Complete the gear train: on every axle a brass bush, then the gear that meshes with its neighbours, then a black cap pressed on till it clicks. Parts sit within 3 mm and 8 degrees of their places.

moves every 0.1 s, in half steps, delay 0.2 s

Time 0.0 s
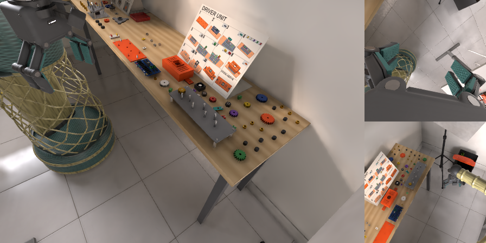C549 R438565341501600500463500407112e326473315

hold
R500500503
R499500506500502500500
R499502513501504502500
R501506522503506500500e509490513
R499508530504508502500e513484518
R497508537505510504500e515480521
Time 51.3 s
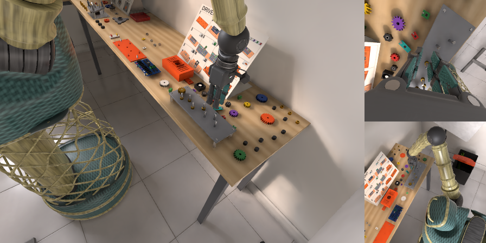C549 R540614381500600500430500428023e482453358

R575508498499512498500
R594510496499516498500
R604512497502518499500e553546499
R605514495502518499500e555550497
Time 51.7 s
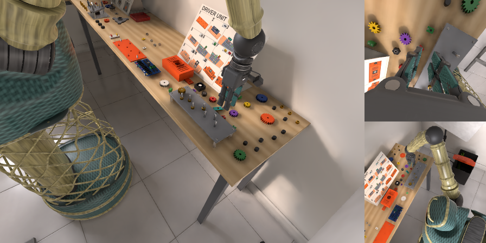C549 R553615380499600500425499433026e488458359

R603516495499518498500e554552506
R604514497499518498500e551556510
R602514498500518497500
R604514497500516497503
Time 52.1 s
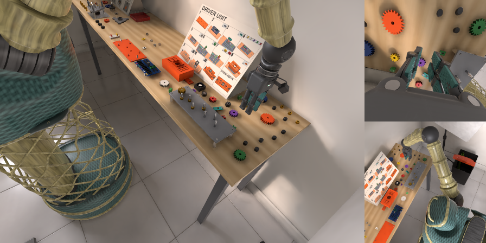C549 R576618379499600500417499444026e500469360

R605514495500518497500
R604514497502518499500
R603514499502518499500
R604516497500518497500
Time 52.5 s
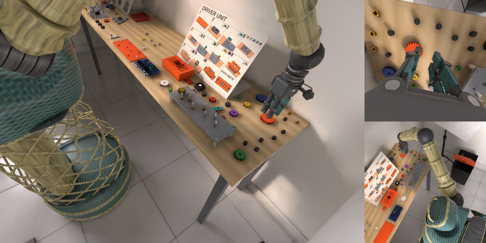C549 R598621378499600500410499456029e511482363

R604520497499518498500
R599522500499516498500
R580526501500514497500
R558526502500512497503
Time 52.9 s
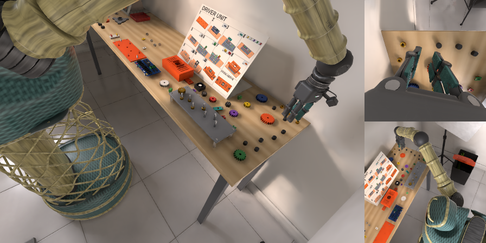C549 R621624377499600500405499469029e522501367

R532524504500506497503
R515520507
R502514503
R498508501
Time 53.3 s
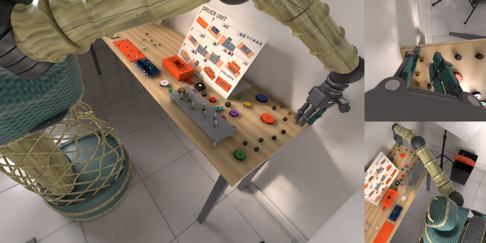C549 R635630377499600500403499477032e529517369

hold
hold
hold
hold
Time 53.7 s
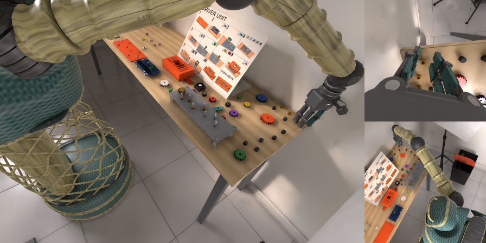C549 R636633378499600500403499477032e530519370

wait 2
R502506499
R502514496
R500518497
R500512500
R498504501
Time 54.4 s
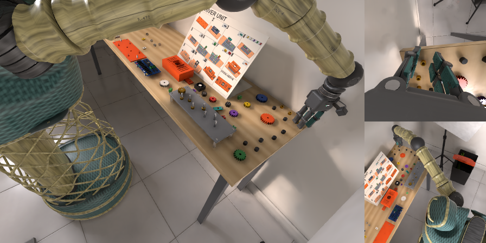C549 R636634377500600500403500477032e530521370

hold
R498500501499500498468
R498500501
hold
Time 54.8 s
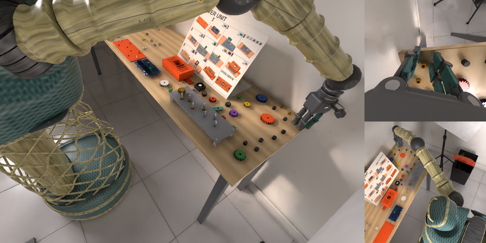C549 R636636377500600500403500477032e530522370

hold
hold
hold
R492482499e495480489
R478464496
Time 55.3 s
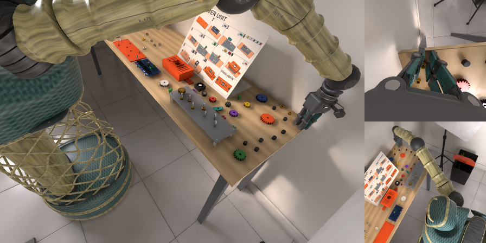C549 R636636377500600500403500477014e530521370

R446454494
R416456494
R401460493
R395466492
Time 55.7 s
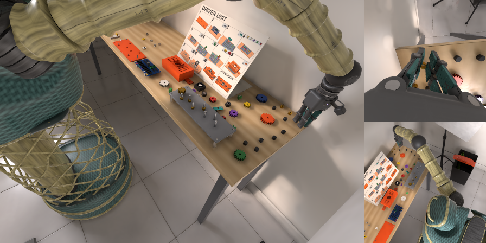C549 R631631376501600500403501477014e527511368

R395470492
R395470492
R393470491e446422487
R394470493
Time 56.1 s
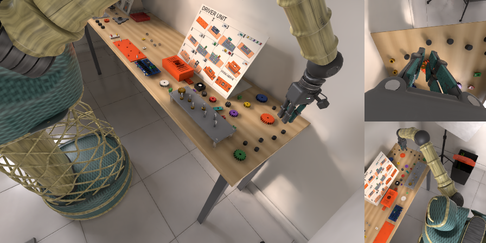C549 R609624375501600500403501476014e516489365

R393472491
R394472493
R395472492
R394472493
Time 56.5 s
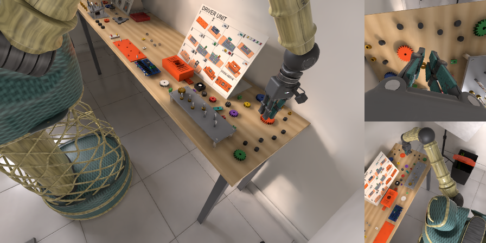C549 R586618373501600500403501476014e503472363

R395472492e437444491
R395472492e435446488
R394472493e434448494
R394474493e433452496
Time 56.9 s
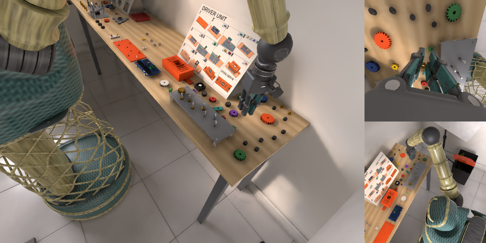C549 R563612371501600500403501476014e490459362

R396480493e436458497
R404488493e446466497
R435506495e473484500
R467520499
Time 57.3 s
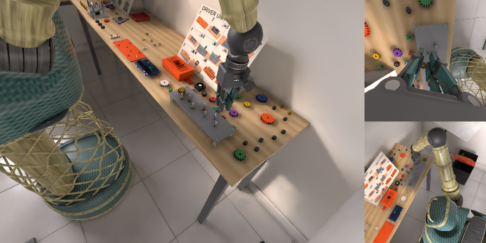C549 R540607369501600500403501476014e475448360

R490524500
R497514500
R497504500
R498500501
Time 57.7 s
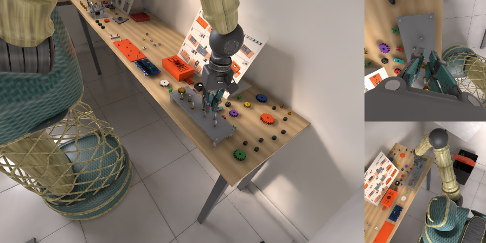C549 R531609368500600500403500476014e473447361

hold
hold
hold
hold
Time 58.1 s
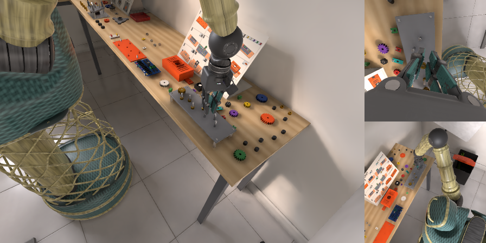C549 R531610368500600500403500476014e473447361

hold
hold
hold
R501512502500502500500
R501526502
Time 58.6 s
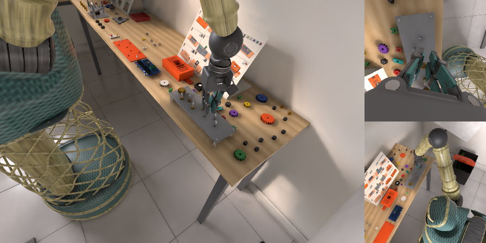C549 R531610368500600500403500476014e473447361

R501530502
R500522500
R498510501
R498502501
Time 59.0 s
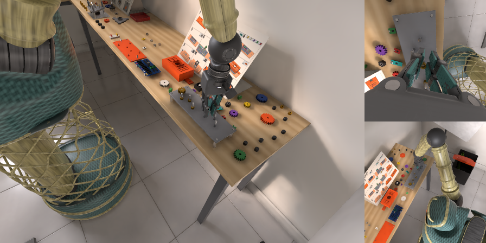C549 R531615369500600500403500477014e477450362

hold
hold
R500504500
R498510501
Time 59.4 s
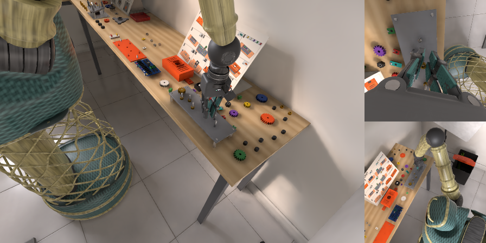C549 R531616369500600500403500477014e478451362

R498518501
R500526500
R500528500
R500528500
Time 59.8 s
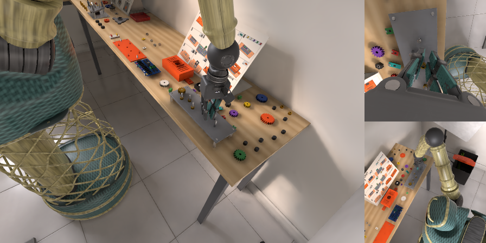C549 R531619369500600500403500477014e480452363

R498520501
R498514501
hold
hold
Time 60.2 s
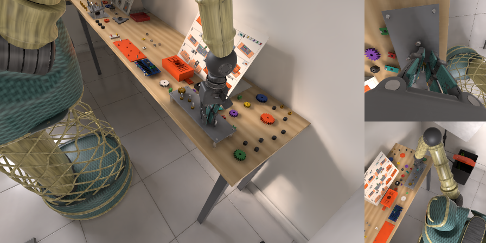C549 R531624369500600500403500477014e485455363

hold
hold
R500500500500500500510
R500500500500500500505
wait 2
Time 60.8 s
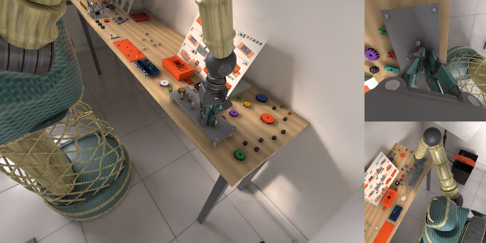C549 R531625369500600500403500477015e486456363

hold
hold
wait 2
R498480501
R501458502
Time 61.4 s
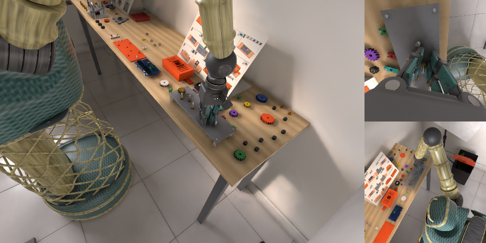C549 R531625369500600500403500477019e486456363

R501448502500498500500
R507452503500494500500e466476487
R521470505498490501500e486490491
R533486508498486501500
